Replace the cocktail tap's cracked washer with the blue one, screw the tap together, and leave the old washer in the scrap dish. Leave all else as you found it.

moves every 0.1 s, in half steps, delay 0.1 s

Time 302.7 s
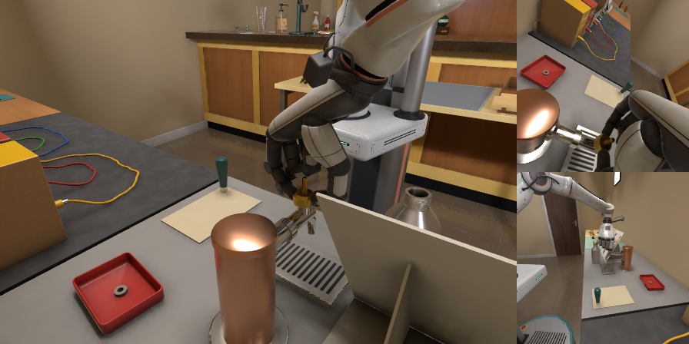C526 R515567354508599489438514577012t519543653i525588656m509564589r485561579l469560572e553471437

Rt505509497i502491496
Rt499500500i499500500
R500498502t499499500i499501500
R500498502500500500500t500499500i499502500
R502484502t501499500i500502500
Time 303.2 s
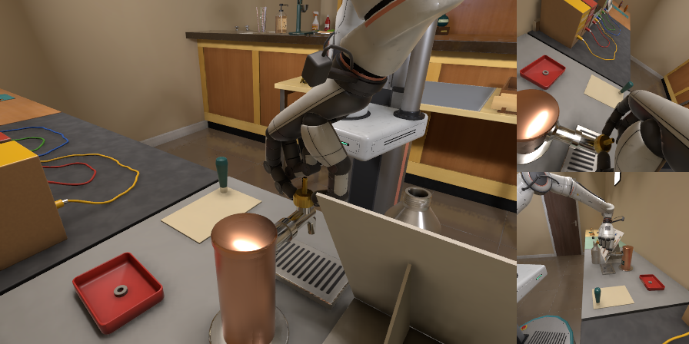C526 R515566354509599489438514577015t517541654i525590657m509564589r485561579l469560572e552471437

R502462502t500497500i499503500
R500436502t502492501i499509500m500498506r500500504l500500503
R500416502t504494501m500497510r500499506l501497507
R501424504i499505500m500499512r501495507l502495506
R501444504t503499500m500500509r500497508l501497507
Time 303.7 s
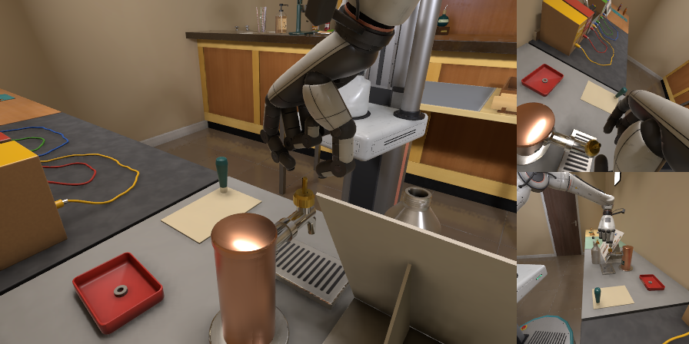C526 R515552354508599489438514577025t521534655i524599657m509561597r486560584l469558577e553469440

R500470502m500501506r500500505l500501504
R500488502t501500500r500501505l500501504
Rt501500500r500500503
Rm500500501
Rr500499502l501499501
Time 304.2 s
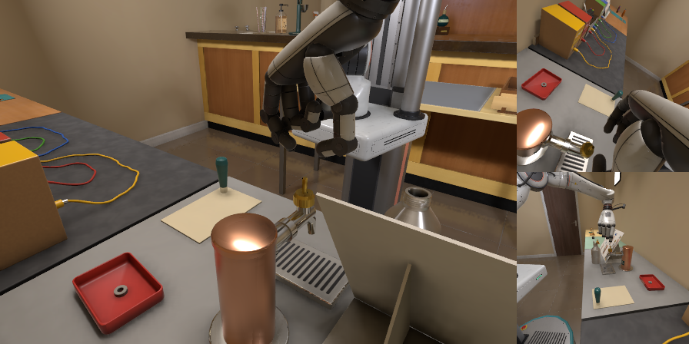C526 R515546354509599489438514577026t523534655i523599657m509562605r486558593l469556584e553468440

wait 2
Rt501496506i500507508m499500507
Rt500483518i502523519m498505532
Rt500465522i503538520m498537562
Rt501459514i508537511m500571563
Rt498468503i508520503m502580538
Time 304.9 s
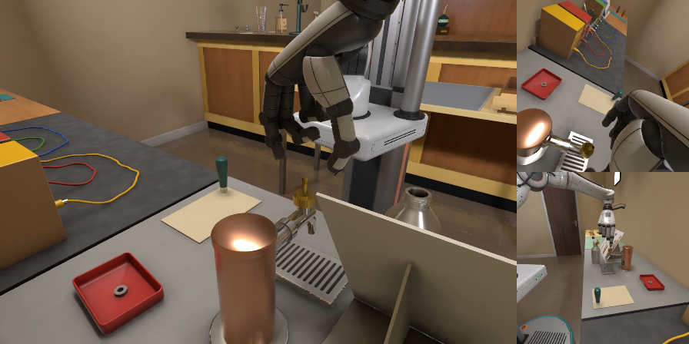C526 R515546354509599489438514577077t523508676i525632678m507580656r486557594l470555584e553468440

Ri507509499m502551510
Ri503504499m501523499
hold
hold
R499498506t500504501i500499500m500499500
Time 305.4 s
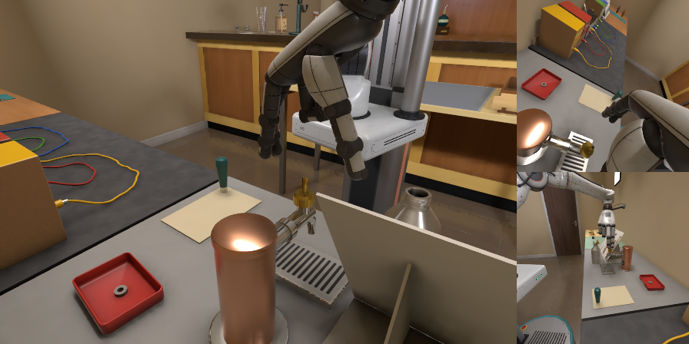C526 R515546354508599489438514577136t522484675i533648677m509649678r486557594l470555584e553468440

R490496520500496500500t500511501i500494501m500493500
R479496541500492500500t500515501i500489501m500488500
R465502568500486498500t499513500i500487500m500488500
R452512590500480500500t499512500i500489500m500488500
R443520605500474500500t500513500i500489500m500488500
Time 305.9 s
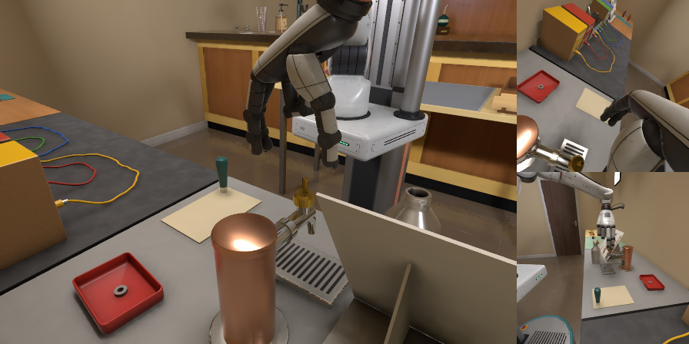C526 R509547365510599490432514572113t521501676i533634678m509636678r486557594l470555584e552461448

R444524609502470502500t500515500i501488500m500488500
R444526609505470505500t500513500i500489500m500488500
R442528608507470508500t500511500i500489500m500488500
R440532610506468511500t500510500i500488500m500488500
R442534608506470511500t500509500i500488500m500488500
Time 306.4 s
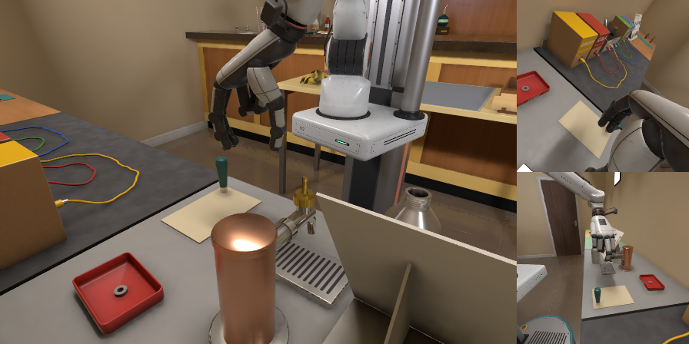C526 R493556394510599495413511549076t521520677i533617678m509617678r486557594l470555584e553448472

R444534609506472511500t500508500i500488500m500488500
R445536607506472511500t500501500i500498500m500498500
R449536598504476511500t501513498i499493499m500494498r500500497l500500498
R456534581502482511500t500501500i500497500m500497500r499500500l500500501
R470526555502490509500i500499500m500499500r500500501l500500501
